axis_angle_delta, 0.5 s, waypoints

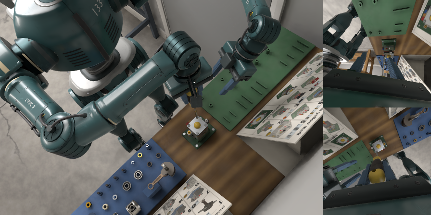R 420 90 236, 0 0 -100, -28 -96 0, 33. L 416 198 160, -22 -54 -81, 93 -38 0, 60. Base. Camera 692 -94 888, -42 14 -89, 66 72 -20

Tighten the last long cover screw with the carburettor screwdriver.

right position: 0.2 0.2 -0.2; rotation: 0.00 0.00 -1.00 63.6; gripper: 0.0
left position: 0.0 0.0 0.0
base: 0.0 0.0 0.0
